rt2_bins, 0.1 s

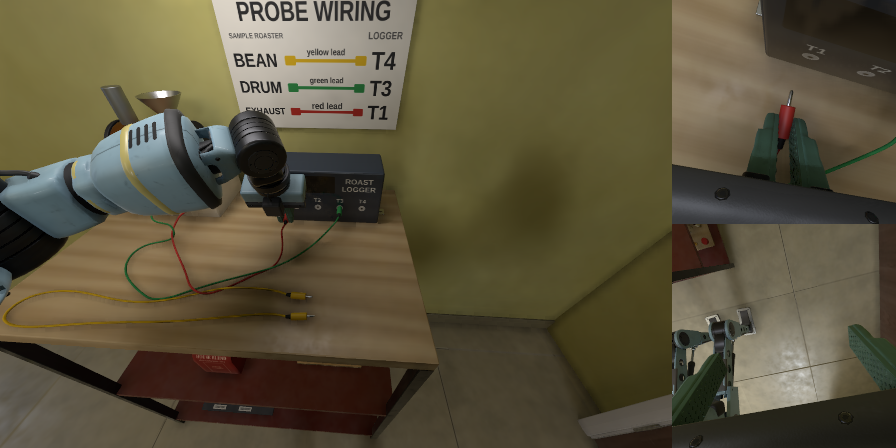R 277 -439 190, 0 0 -100, 0 -100 0, 110. L 611 148 73, 37 3 -93, 7 -100 -1, 12. Base. Head 4 40. Camera 223 6 390, 76 6 -65, 7 -100 0

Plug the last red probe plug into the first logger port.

0 128 128 128 128 128 128 0 134 127 125 128 128 127 255 128 128 128 128 128
